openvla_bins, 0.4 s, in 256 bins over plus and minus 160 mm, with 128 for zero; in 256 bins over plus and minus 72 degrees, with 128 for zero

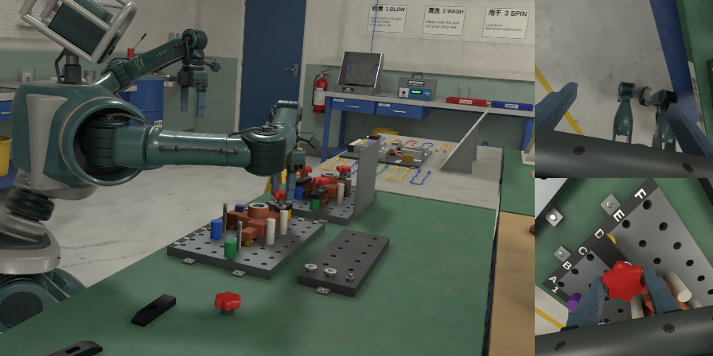R 38 39 1401, -6 97 24, 61 22 -76, 47. L -230 -207 1648, -7 97 24, 52 24 -82, 110. Base. Camera 467, 7 -97 -24

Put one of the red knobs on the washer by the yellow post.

128 128 128 123 206 147 86 128 128 128 128 128 128 255 128 128 128
